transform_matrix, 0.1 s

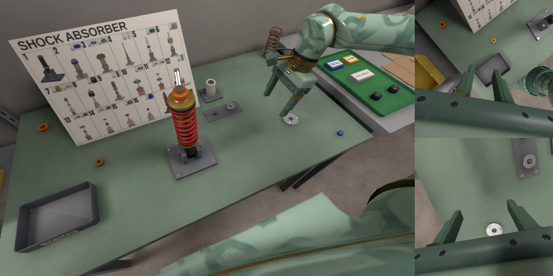R 444 -374 142, 0 20 -98, 100 -5 -1, 82. L 480 341 365, 23 -26 -94, -75 -66 0, 32. Camera 162 -27 545, 50 -21 -84, -39 -92 0
right matrix: 0.049 0.999 -0.002 0.444 0.978 -0.047 0.201 -0.374 0.201 -0.012 -0.980 0.142; gripper: 0.082
left matrix: 0.616 -0.753 0.232 0.480 -0.706 -0.658 -0.262 0.341 0.350 -0.002 -0.937 0.365; gripper: 0.032

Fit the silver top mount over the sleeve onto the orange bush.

right matrix: 0.162 0.987 0.004 0.443 0.981 -0.161 0.112 -0.427 0.112 -0.014 -0.994 0.103
left matrix: 0.616 -0.753 0.231 0.480 -0.706 -0.658 -0.262 0.342 0.349 -0.002 -0.937 0.364
